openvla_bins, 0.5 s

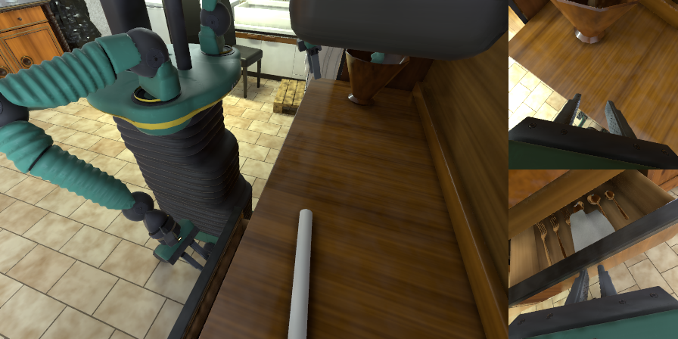R -140 277 692, 55 72 43, -51 69 -51, 20. L 239 -381 933, 32 67 67, 8 69 -72, 50. Camera 751, 2 -72 -69

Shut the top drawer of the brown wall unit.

193 145 113 115 154 101 47 128 128 128 128 128 128 117
